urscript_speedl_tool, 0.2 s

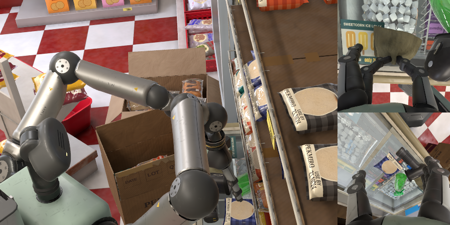R 11 1114 1094, 0 100 0, -72 0 70, 126, tips 0 -75 145, 23 74 147, 0 74 147, -23 74 147. L -7 1247 1348, 37 93 -1, -5 1 -100, 6, tips 0 12 145, 23 -74 147, 0 -11 144, -23 -104 128. Camera 2109, -7 61 79, 99 11 0

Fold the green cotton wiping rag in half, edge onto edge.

speedl(in_tool([0.000, 0.000, 0.000, 0.00, 0.00, 0.00]), a=5) # right
rq_move(0) # right
set_thumb([0.000, 0.000, 0.000]) # right
set_index([0.000, 0.000, 0.000]) # right
set_middle([0.000, 0.000, 0.000]) # right
set_ring([0.000, 0.000, 0.000]) # right
speedl(in_tool([-0.015, -0.014, 0.059, 0.01, 0.22, 0.01]), a=5) # left
rq_move(255) # left
set_thumb([0.000, 0.000, 0.000]) # left
set_index([0.000, 0.000, 0.000]) # left
set_middle([0.000, 0.000, 0.000]) # left
set_ring([0.000, 0.000, 0.000]) # left
